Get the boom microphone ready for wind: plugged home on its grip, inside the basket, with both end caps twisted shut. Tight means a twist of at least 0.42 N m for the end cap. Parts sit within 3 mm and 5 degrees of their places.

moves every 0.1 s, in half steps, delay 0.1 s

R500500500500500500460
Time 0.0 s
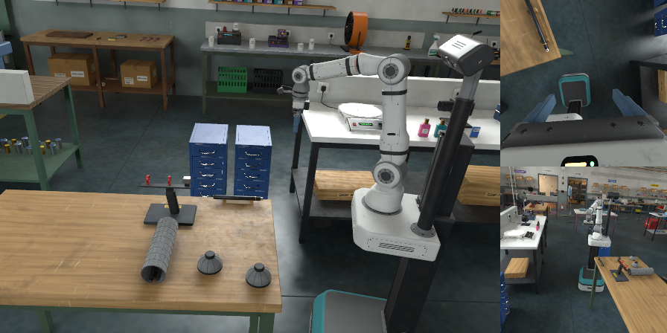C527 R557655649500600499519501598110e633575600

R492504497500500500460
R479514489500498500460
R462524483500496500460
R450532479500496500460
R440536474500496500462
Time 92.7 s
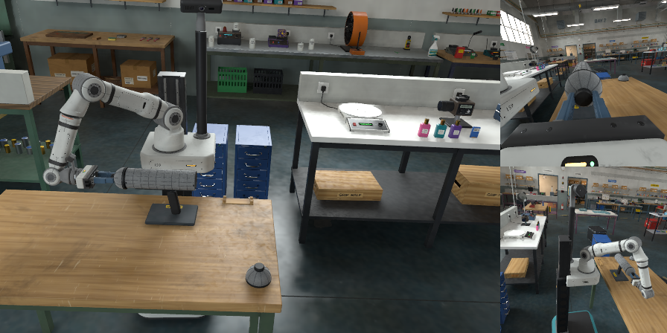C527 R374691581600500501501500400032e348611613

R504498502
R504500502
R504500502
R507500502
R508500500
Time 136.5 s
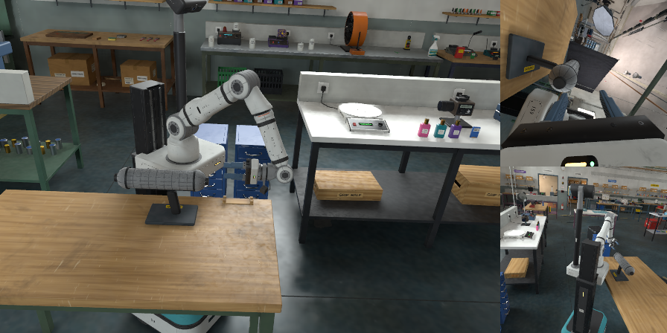C527 R482676578400500500500410456060e498598606

hold
hold
hold
hold
hold
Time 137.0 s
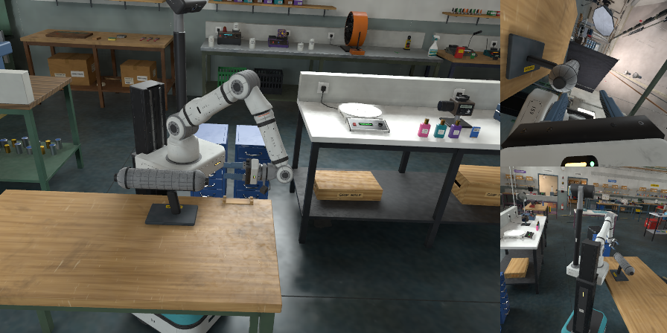C527 R482676578400500500500410456060e498598606

done
